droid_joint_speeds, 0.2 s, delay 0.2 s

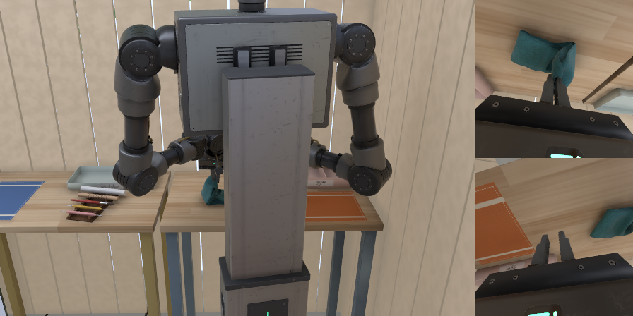R joints -7 17 -38 118 12 -92 40, 337 -159 885, 22 0 -97, 17 98 4, 20. L joints 12 11 -50 104 -18 -86 57, 423 49 893, 38 -5 -92, 20 98 2, 4. Torso joints 934. Base. Camera -1003 225 1600, 90 -16 -40, -18 -98 0

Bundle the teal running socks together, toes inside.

[0.00, 0.00, 0.00, 0.00, 0.00, 0.00, 0.00, 0.82, 0.34, -0.17, -0.68, -0.54, 0.30, 0.26, 0.25, 0.94, 0.000, 0.000, 0.000, 0.00]
